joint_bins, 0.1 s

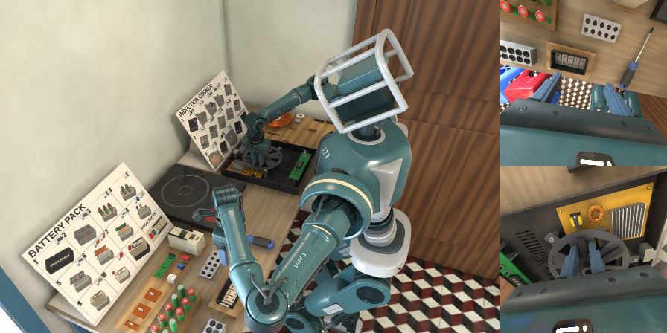R joints 85 45 -99 101 -98 83 -33, 460 -214 858, 0 -9 -100, 100 1 0, 19. L joints 61 81 -52 134 -87 99 52, 312 312 970, 0 -1 -100, 1 -100 1, 80. Torso joints 372. Base. Camera -57 912 1856, 34 -69 -64, -91 -41 -4

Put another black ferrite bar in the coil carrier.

130 129 129 129 129 130 128 64 128 128 128 128 128 128 128 185 128 128 128 128
